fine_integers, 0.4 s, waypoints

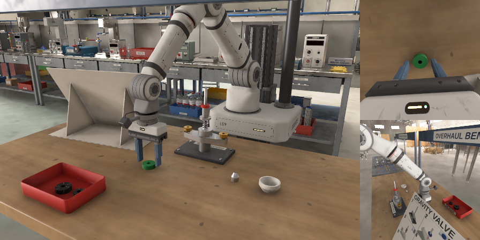R 632 -89 25, 0 0 -100, 1 -100 0, 58. Base. Camera 1275 421 420, -81 -50 -31, -52 85 -1
63206,-8886,2536,-31415,-167,2,5826,0,0,0

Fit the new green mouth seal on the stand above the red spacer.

63210,-8883,1423,-31435,-137,-100,5826,19,3,-3
